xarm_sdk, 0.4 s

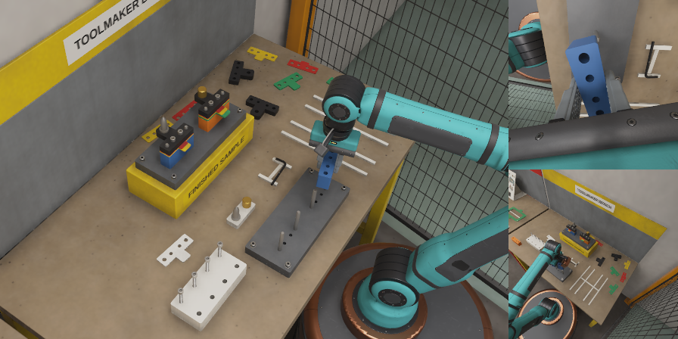R 324 20 158, 0 -1 -100, 99 12 0, 31. Camera 147 1043 1292, 22 -62 -76, -91 -41 7
arm.set_servo_cartesian([323.7, 19.8, 157.5, 179.9, 0.5, 96.8])
arm.set_gripper_position(242)

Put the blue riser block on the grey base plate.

arm.set_servo_cartesian([340.9, 115.9, 158.8, 179.9, -0.4, 87.8])
arm.set_gripper_position(2)
